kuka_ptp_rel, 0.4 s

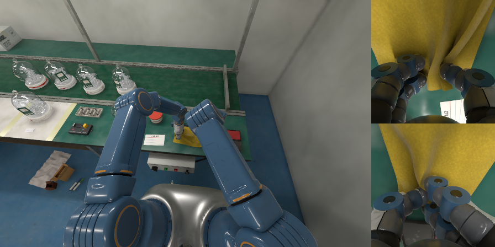R joints -31 93 -52 79 -117 -41 148, 513 -110 24, -3 0 -100, 100 1 -3, 0, tips 0 -16 111, 18 -2 114, -19 -6 112. L joints 6 81 10 72 -49 41 38, 528 95 23, -6 0 -100, -100 0 6, 17, tips 0 20 114, 15 -19 116, -15 -20 116. Torso joints 276. Camera 51 7 849, 56 6 -83, 10 -99 0

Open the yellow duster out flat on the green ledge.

R: PTP_REL {A1 -0.43, A2 -0.62, A3 -0.28, A4 0.54, A5 -0.17, A6 -0.38, A7 0.00}
L: GRIP(17.0)
